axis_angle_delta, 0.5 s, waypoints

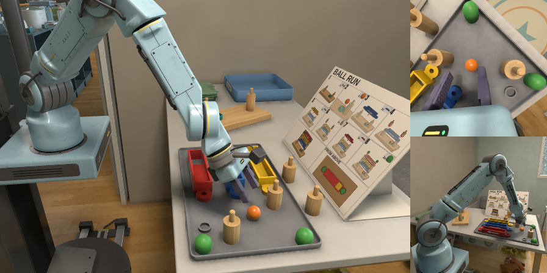R 564 -375 78, 47 -32 -82, -57 -82 0, 50. Base. Camera 404 -910 496, 12 89 -44, 99 -13 0

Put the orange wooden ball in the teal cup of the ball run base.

position: 1.1 -0.8 -4.9; rotation: 0.07 0.82 0.56 0.3
base: 0.0 0.0 0.0
